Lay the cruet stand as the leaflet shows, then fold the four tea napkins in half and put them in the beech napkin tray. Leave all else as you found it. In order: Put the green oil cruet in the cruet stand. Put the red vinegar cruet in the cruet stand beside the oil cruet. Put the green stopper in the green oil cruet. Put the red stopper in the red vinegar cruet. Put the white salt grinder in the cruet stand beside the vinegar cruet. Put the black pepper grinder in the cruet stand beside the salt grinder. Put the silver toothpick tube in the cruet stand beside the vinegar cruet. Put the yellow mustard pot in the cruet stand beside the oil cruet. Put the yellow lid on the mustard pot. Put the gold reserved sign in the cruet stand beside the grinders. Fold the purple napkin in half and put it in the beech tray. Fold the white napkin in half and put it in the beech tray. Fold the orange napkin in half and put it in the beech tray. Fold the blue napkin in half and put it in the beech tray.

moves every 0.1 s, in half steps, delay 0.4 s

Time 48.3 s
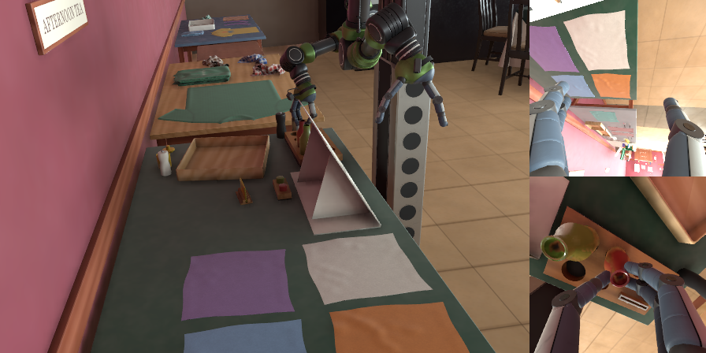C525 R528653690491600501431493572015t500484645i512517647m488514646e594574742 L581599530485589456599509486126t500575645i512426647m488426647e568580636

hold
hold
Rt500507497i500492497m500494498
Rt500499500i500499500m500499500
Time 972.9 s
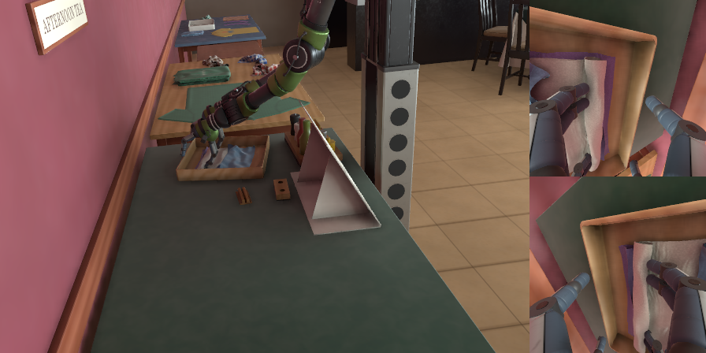C525 R431671707455589504589545491080t500451645i512548647m488548646e543583720 L427671668455589504411455508079t500549646i512453647m488452647e526576629

hold
hold
hold
R498498499 L498498499
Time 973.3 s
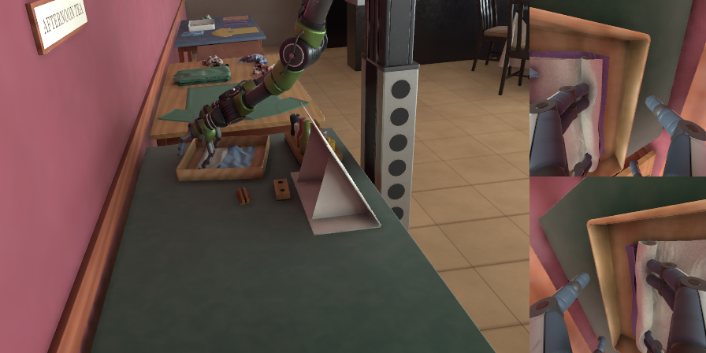C525 R429670707455589504589545491080t500451645i512548647m488548646e541583719 L425670668455589504411455508079t500549646i512453647m488452647e525575630

R496498501 L496498501
R491498502 L492498500
R489498501 L489498501
R487498500 L487498500
R487500500 L485496502
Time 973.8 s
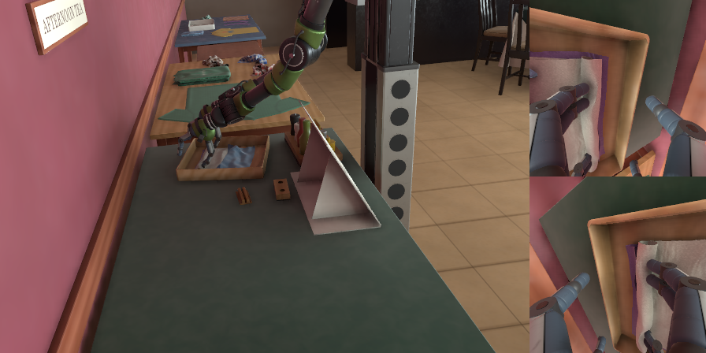C525 R428670707455589504589545491080t500451645i512548647m488548646e541583719 L425670668455589504411455508079t500549646i512453647m488452647e524575630

R485498500 L487498500
R485498500 L487498500
R485498500 L487498500
R487500500 L487498500
